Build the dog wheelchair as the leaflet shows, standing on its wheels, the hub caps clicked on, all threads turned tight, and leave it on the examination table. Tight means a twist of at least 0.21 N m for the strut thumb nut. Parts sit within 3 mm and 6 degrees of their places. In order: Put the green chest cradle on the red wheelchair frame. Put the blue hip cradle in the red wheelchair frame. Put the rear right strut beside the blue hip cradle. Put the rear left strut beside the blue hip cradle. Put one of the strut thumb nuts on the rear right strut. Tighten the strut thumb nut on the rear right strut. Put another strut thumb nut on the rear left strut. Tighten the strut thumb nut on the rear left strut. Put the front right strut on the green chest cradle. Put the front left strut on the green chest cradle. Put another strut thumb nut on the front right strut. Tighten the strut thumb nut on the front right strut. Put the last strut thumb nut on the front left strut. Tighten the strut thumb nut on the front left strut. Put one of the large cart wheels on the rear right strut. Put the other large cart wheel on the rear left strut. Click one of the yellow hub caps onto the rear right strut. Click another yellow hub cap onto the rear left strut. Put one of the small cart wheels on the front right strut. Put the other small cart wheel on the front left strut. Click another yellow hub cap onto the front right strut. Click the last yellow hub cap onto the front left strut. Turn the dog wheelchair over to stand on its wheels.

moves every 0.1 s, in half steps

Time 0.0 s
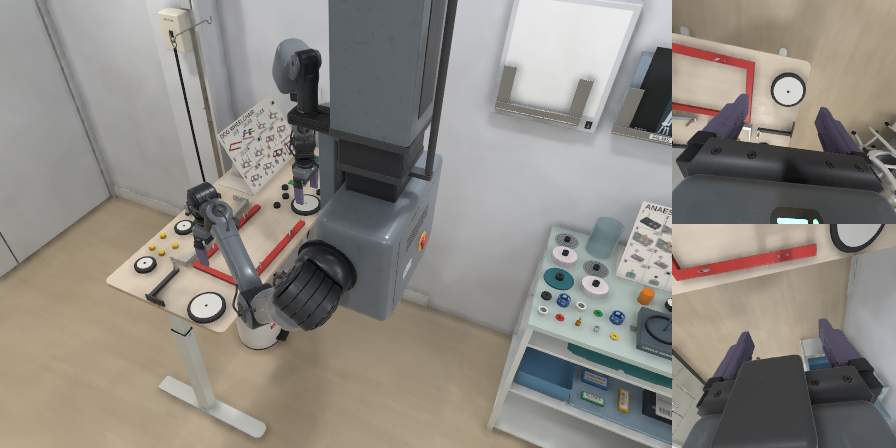C541 R467773602500600500545500589094e535676599 L401768523500600500455500411094e445742450

hold
L490496497503494505500
L475490488511484510500
L457484478520474515500
L444476468526466520500
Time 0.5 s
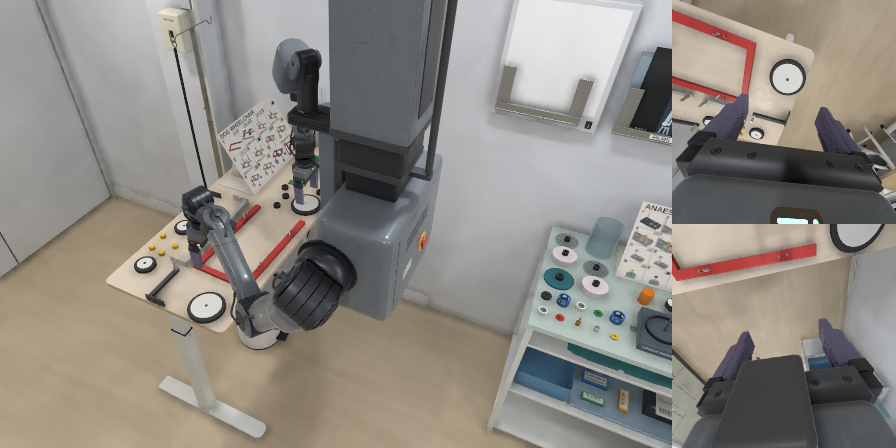C541 R467773602500600500545500589094e535676599 L393765520491599510469507405094e444745446

L437466457529458520500
L435458448534454519500
L436456439534452515500
L439456433535450511497
L439456429533450507500
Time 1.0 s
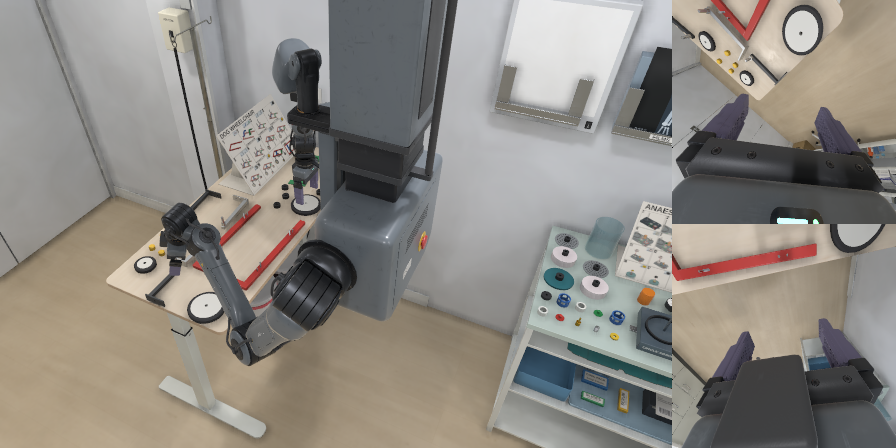C541 R467773602500600500545500589094e535676599 L376753504468589531510536407094e443752431

L442456425534450503496
L442458421535448499500
L445462418533448497500
L443466413533450495500
L443470413534450491500
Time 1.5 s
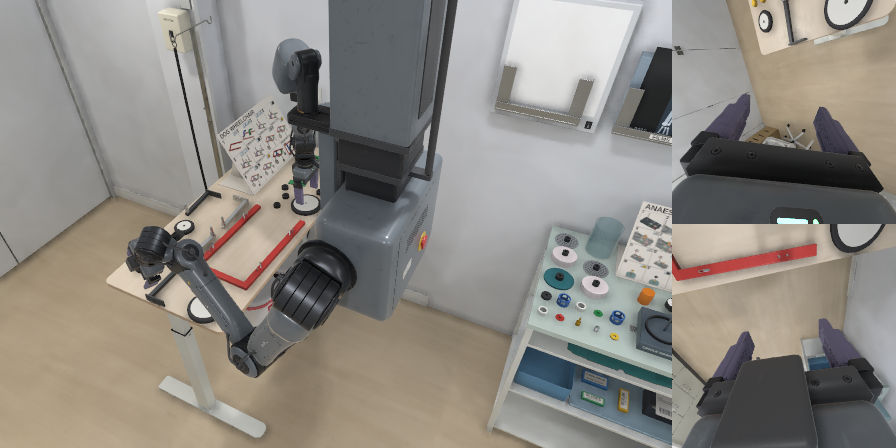C541 R467773602500600500545500589094e535676599 L360742481453579540551561440090e444754425

L443474413534450489500
L442476411532450488496
L442480411532450486500
L440484411532450484495
L438488410534452485500
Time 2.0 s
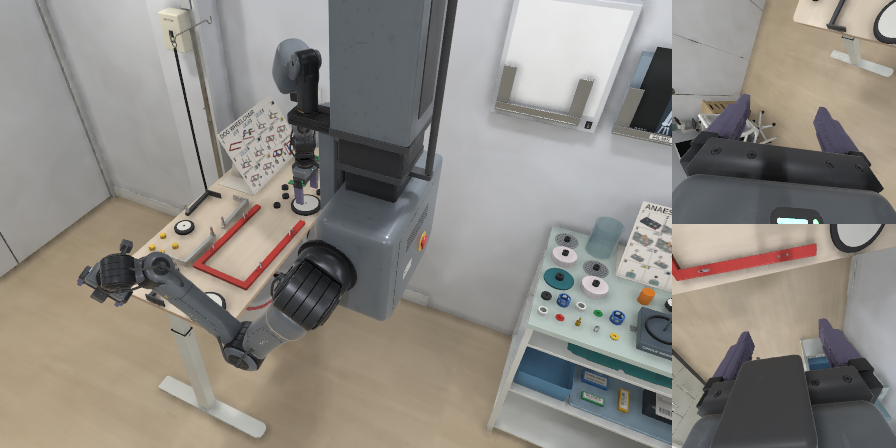C541 R467773602500600500545500589094e535676599 L343737456445573540577563492086e440752427

L436490410532452484500
L432494412533450482500
L428496409534450485500
L433498416532454486500
L441502429526460487500
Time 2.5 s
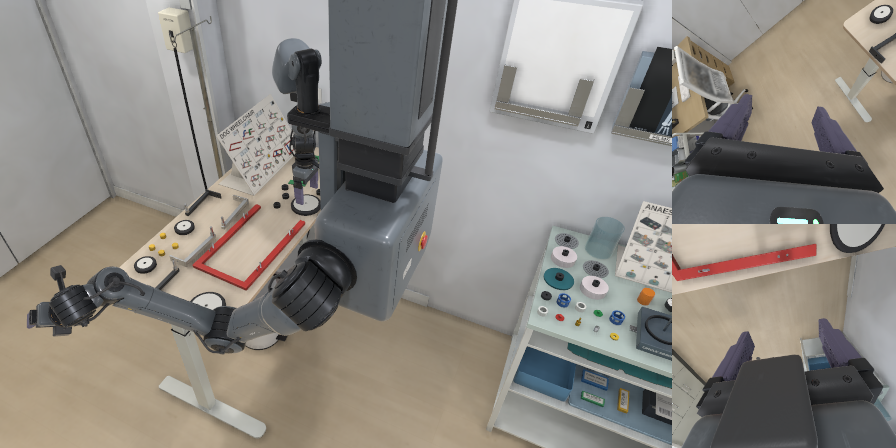C541 R467773602500600500545500589094e535676599 L324736432438570536577544546085e428742432

L450502442521468491500
L460502456517476494500
L475502474508484497500
hold
L498500500
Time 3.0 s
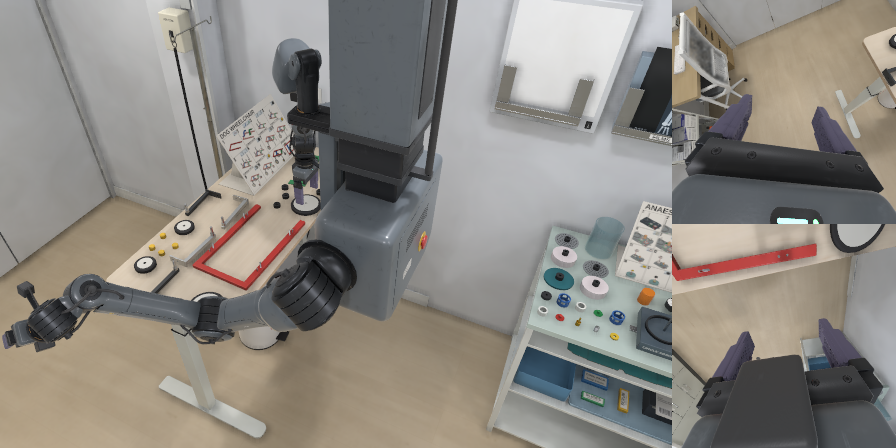C541 R467773602500600500545500589094e535676599 L317736424436569534570535562085e422735434

hold
hold
B500500498
B501500494
B503499487
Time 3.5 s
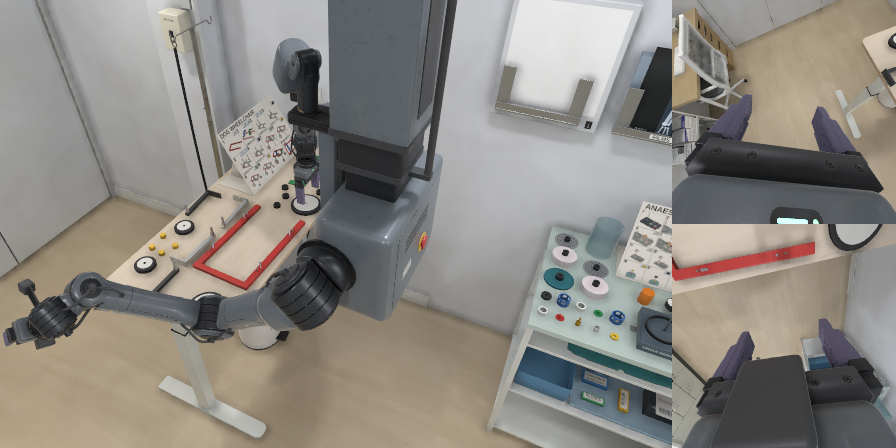C541 R469773603500600500546500589094e536676599 L316736427436569534571536561085e421735435

B504499480
B505499474
B506499468
B507498462
B509498456
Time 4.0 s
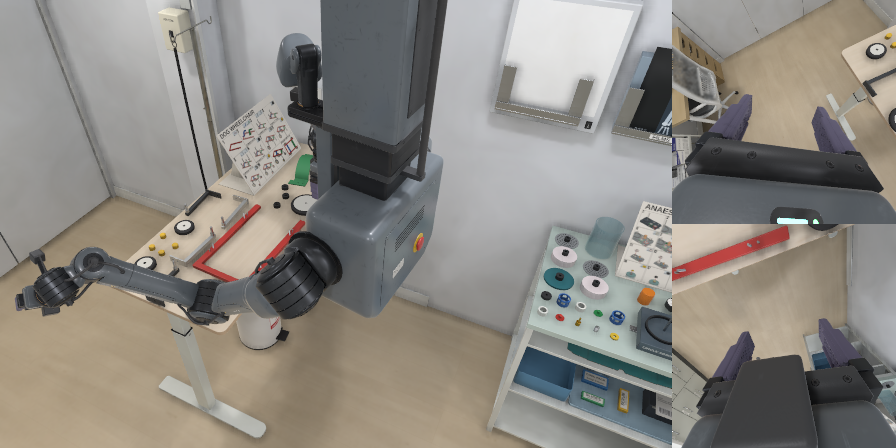C541 R485773610500600500557500582094e549676598 L311736454441569542578536552085e418735448

B510498450
B510498445
B511497441
B512497437
B513497433
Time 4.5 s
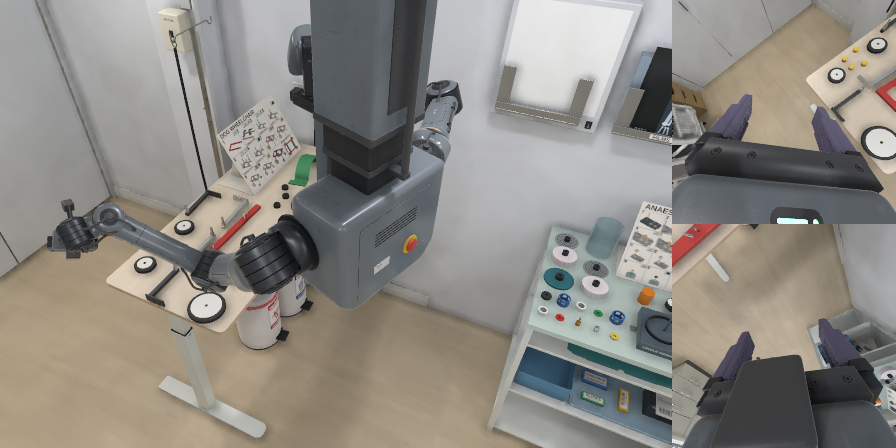C541 R516773617500600500574500568094e575676592 L312736504452569554587536533085e414735473

B513496429
B514496425
B515496423
B515496421
B515496419
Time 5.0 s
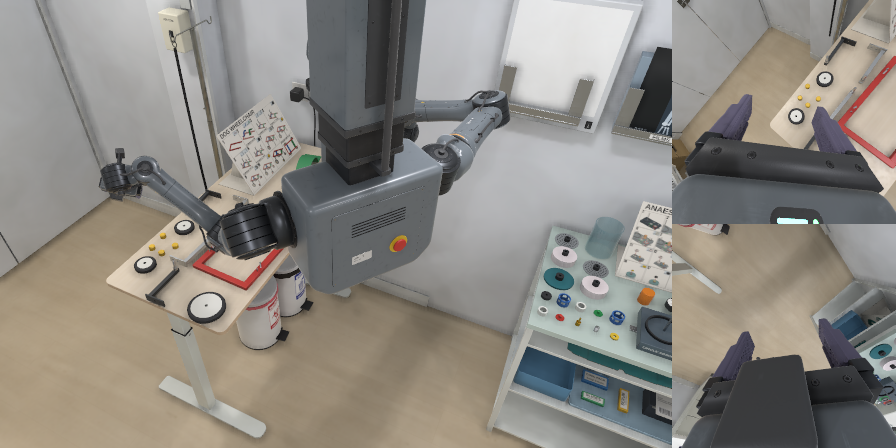C541 R557773616500600500590500543094e606676575 L329736568469569566593536506085e418735508

B515496417
B516496417
B516496417
B516496417
B515496418
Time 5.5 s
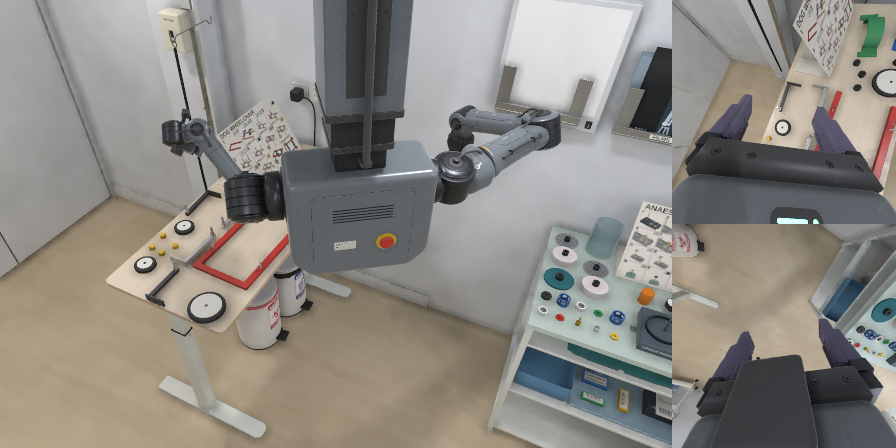C541 R600773601500600500599500512094e633676546 L369736628492569572590535476085e433735542

B515496420
B515496422
B515496424
B514496427
B513496431
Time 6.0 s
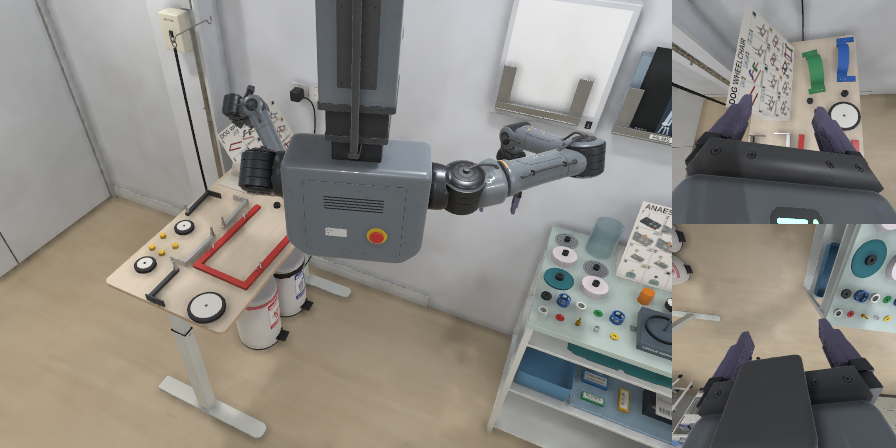C541 R633773576500600500598500483094e649676513 L420736669513569571579536451085e457735569

B512497434
B512497438
B511497443
B510498448
B509498453
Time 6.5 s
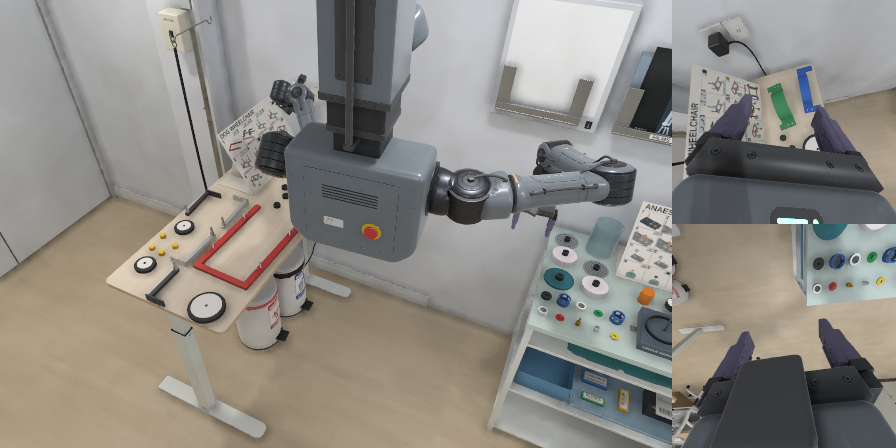C541 R653773550500600500592500461094e654676485 L466736689529569566566536434085e481735584

B508498459
B506499465
B505499470
B505499477
B504499483
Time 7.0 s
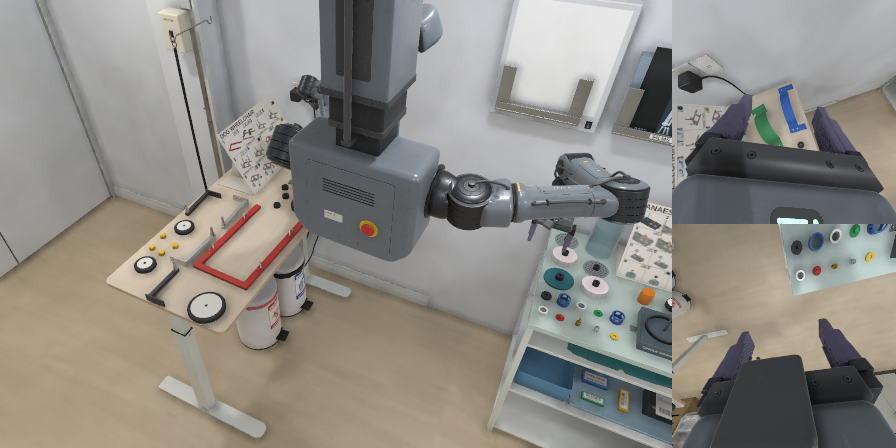C541 R661773536500600500587500451094e654676469 L491736696536569563558536427085e495735590

B502500490
B500500496
hold
hold
hold
hold
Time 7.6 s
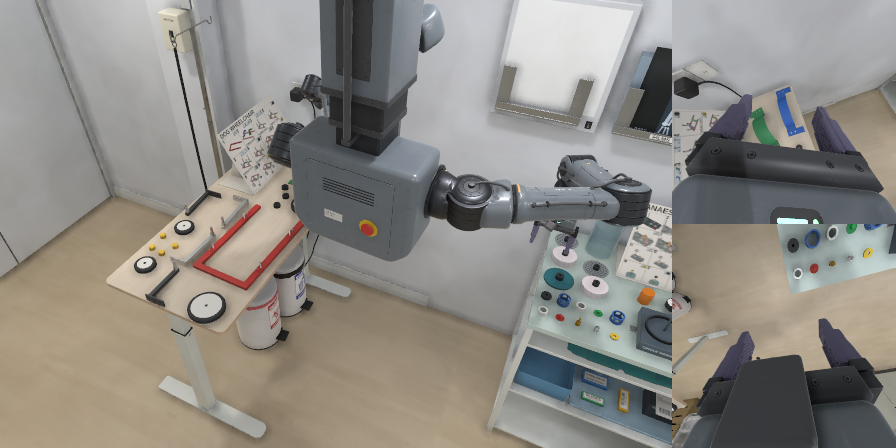C541 R661773534500600500586500450094e654676467 L493736696537569562557536426085e497735590

R500504500 L500504500
R500512500e500512500 L500512500e500512500
R500522500e500524498 L500522500e498524502
R500530500e500532498 L498530500e498532502
R500534500e500536500 L500534500e498536500
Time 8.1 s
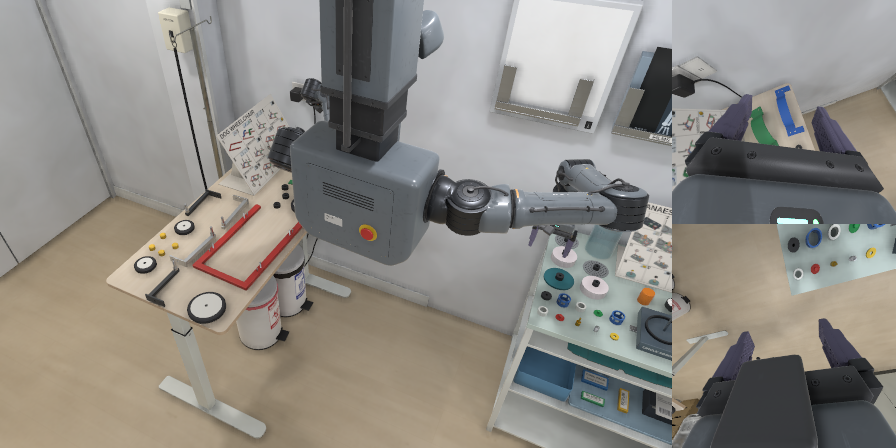C541 R661778534500600500586500450094e654680467 L493741696537569562557536426085e497739590

R500542500e500540500 L500542500e502540498
R500550500e500544502 L500552500e506540497
R500552500e500544502 L500550500e506540497
R500544500e500542500 L500544500e502542498
R500538500e500540498 L500540500e498542500
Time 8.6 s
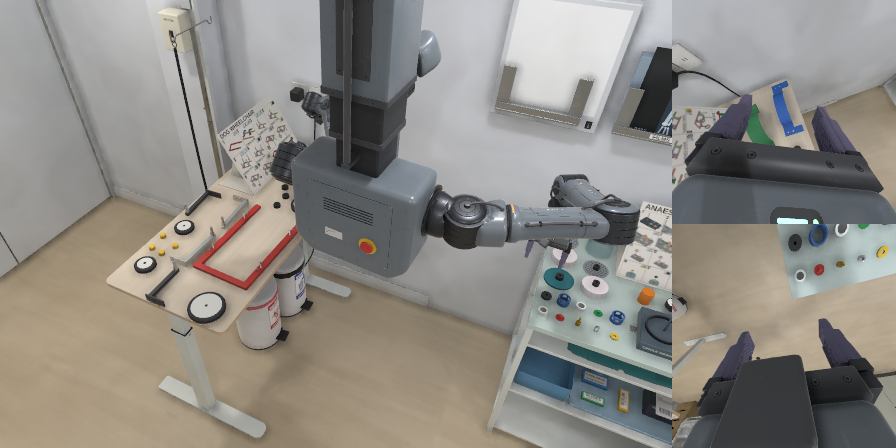C541 R661791534500600500586500450094e654692468 L493753696537569562557536426085e498750590

R500542500e500542498 L500542500e500542500
R500540500e500540500 L500540500e498542500
R500540500e500540500 L500540500e500540500
R500538500e500540498 L500538500e500540502
R500540500e500542500 L500540500e500540500
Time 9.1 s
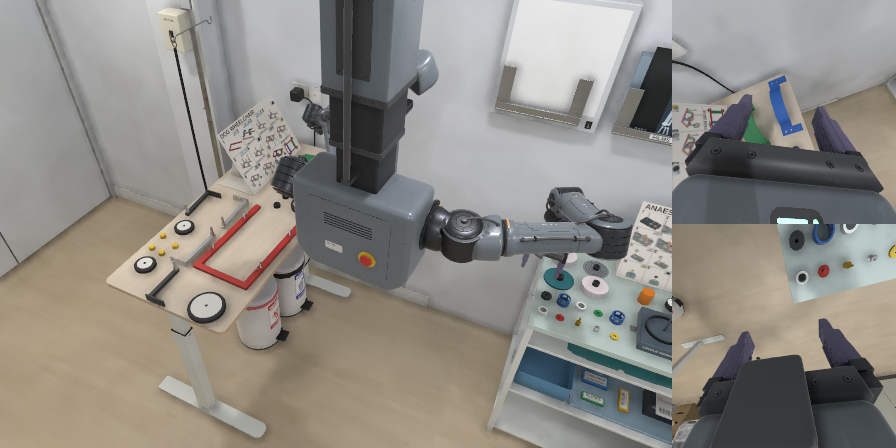C541 R661802534500600500586500450094e654703468 L493765696537569562557536426085e498762590

R500540500e500540500 L500540500e500540500
R500542500e500540500 L500542500e500540500
R500540500e500540500 L500540500e498542500
R500540500e500540500 L500542500e500542500
R500542500e500542500 L500544500e502540500
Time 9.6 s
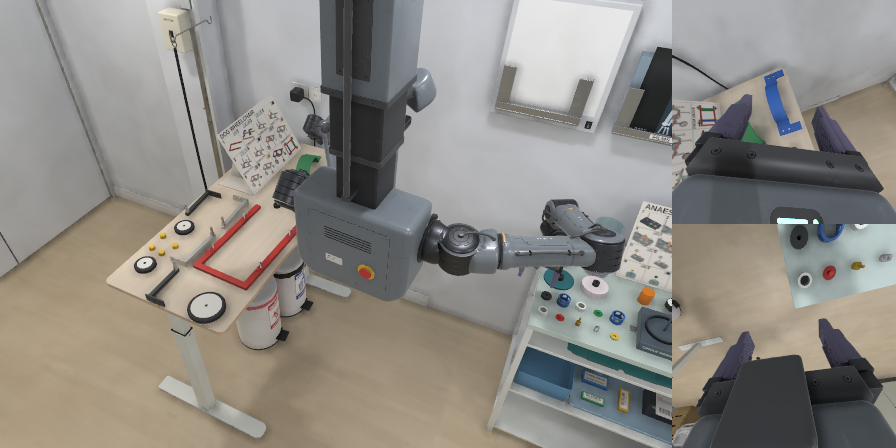C541 R661814534500600500586500450094e654715468 L493776696537569562557536426085e498773589

R500540500e500542500 L500540500e500542500
R500540500e500540500 L500538500e498542500
R500542500e500540500 L500540500e500540500
R500542500e500540500 L500542500e500540500
R500538500e500542498 L500540500e498540502
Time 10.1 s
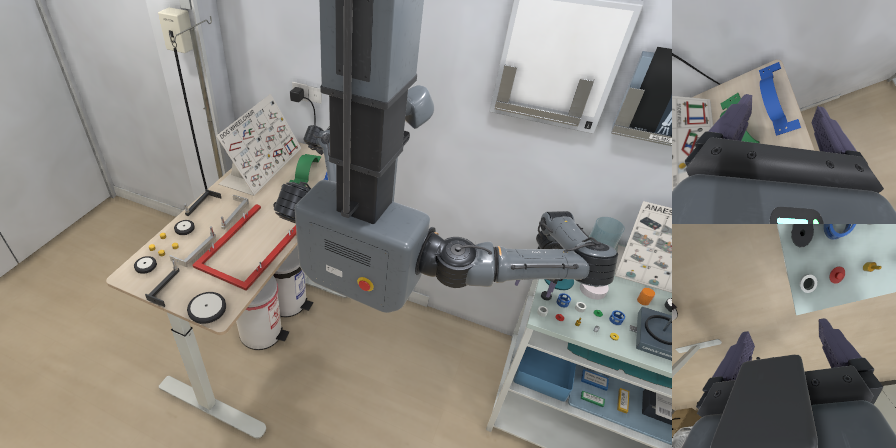C541 R661825534500600500586500450094e654726468 L493788696537569562557536426085e498785589

R500540500e500542498 L500540500e498542500
R500540500e500540500 L500540500e500540500
R500542500e500540500 L500542500e500540500
R500542500e500542500 L500540500e500540500
R500540500e500540500 L500540500e498540500
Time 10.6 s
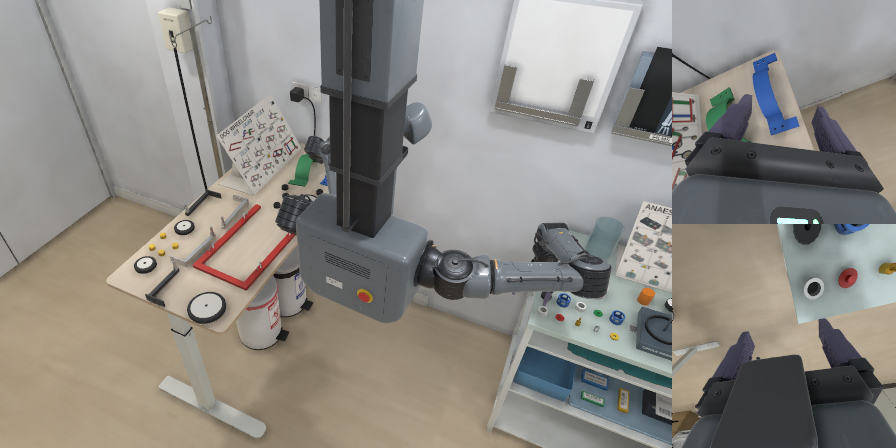C541 R661837534500600500586500450094e654738468 L493799696537569562557535426085e498796590

R500534500e500538498 L500536500e496540501
R500528500e501538496 L500530500e491542505
R500522500e500530498 L500522500e492534503
R500514500e500516500 L500514500e496518501
hold
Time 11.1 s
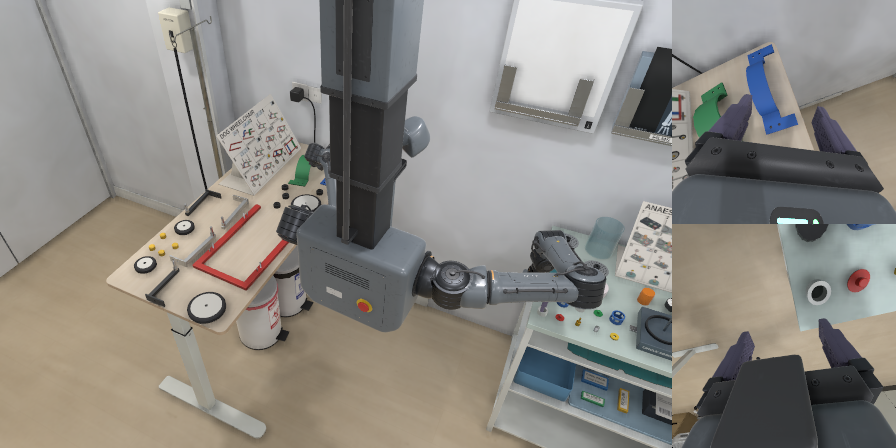C541 R661844534500600500586500450094e654746467 L493806696537569562557536426085e497805590

hold
hold
hold
hold
L471502520496488497500
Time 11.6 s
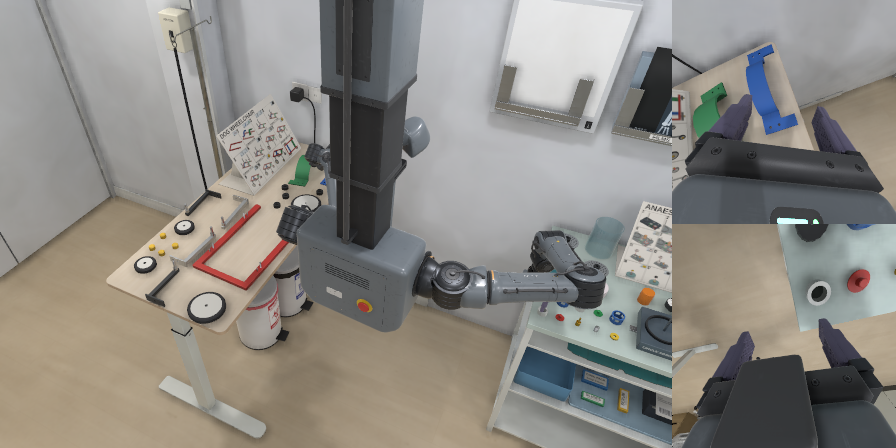C541 R661844534500600500586500450094e654746467 L493807696537569562558535427085e497805590

L440504542493474493500
L415496557492466487500
L404490563492458483500
L401490569495454477500
L409498572498454471500
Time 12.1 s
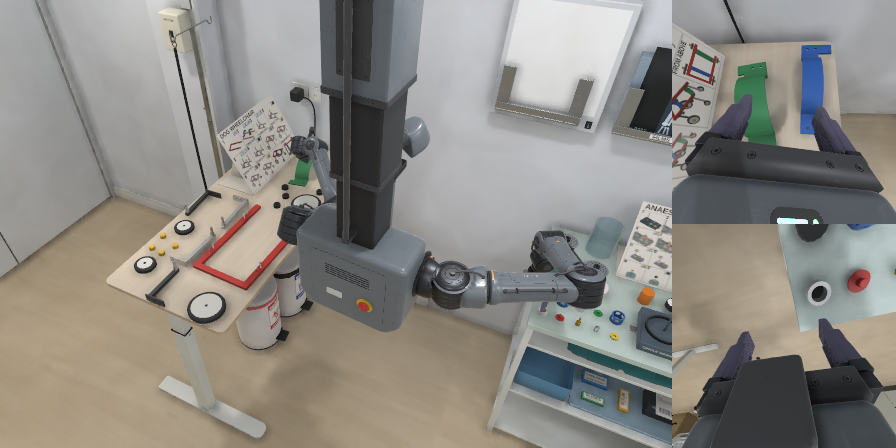C541 R661844534500600500586500450094e654746467 L469806714525569569586518452085e494791603

L425512574502458470500
L446528571504466470500
L472538555505478478500
L491538533504488488500
L498526514
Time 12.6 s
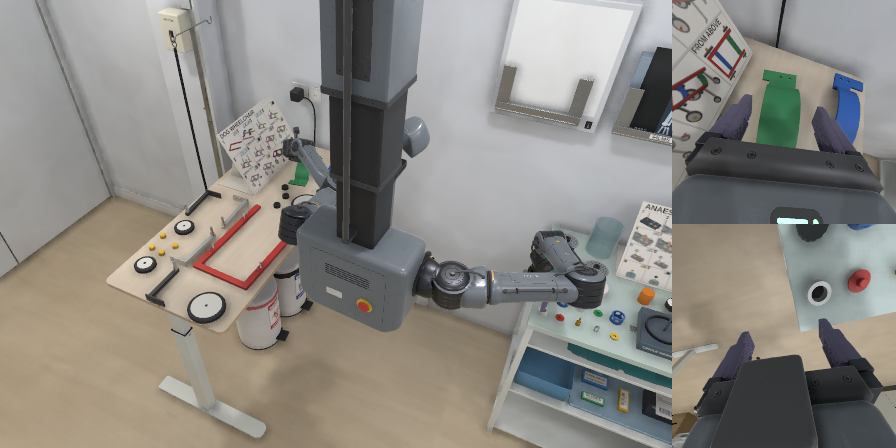C541 R661844534500600500586500450094e654746467 L460814728522563575596499472085e490777611

hold
hold
L500500502
hold
L500500500
L500502500
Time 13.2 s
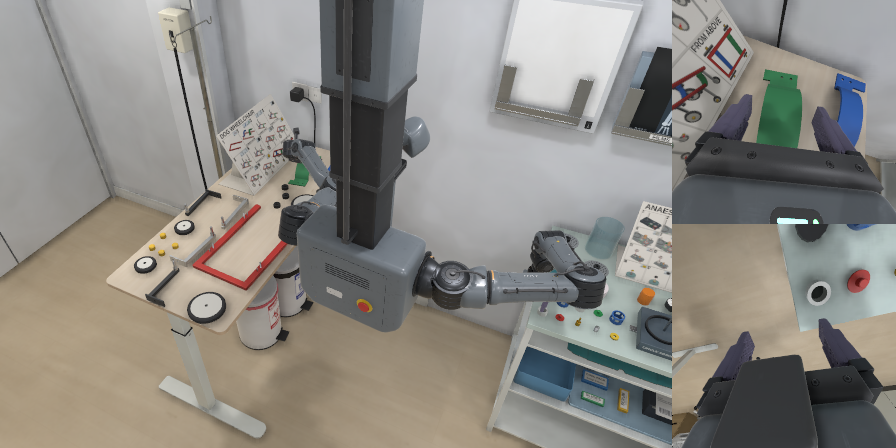C541 R661844534500600500586500450094e654746467 L459814729522562575596500472085e490777611

L502510502
L501518504
L501524506
L501528508500498500460
L503524508500498500460
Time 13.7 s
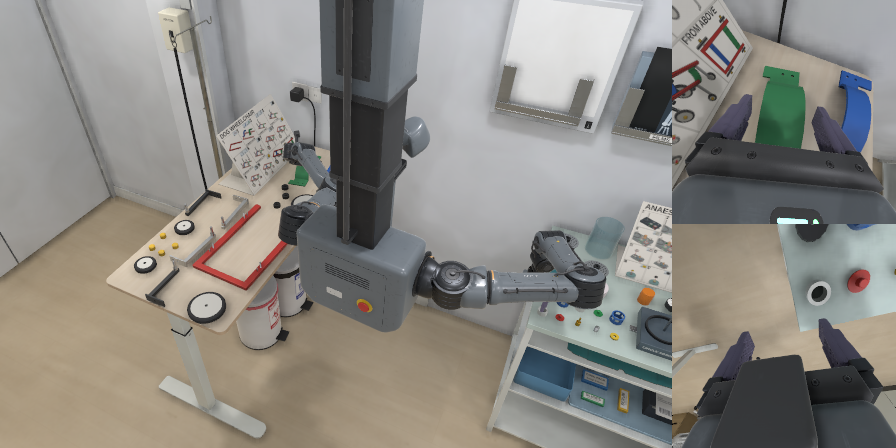C541 R661844534500600500586500450094e654746467 L460819730521562575596500473085e489778611

L503516506500500500460
L501508504502500500460
L498502500502500500460
L500502498500500500490
L500502500500500500490
L500502500500500500490
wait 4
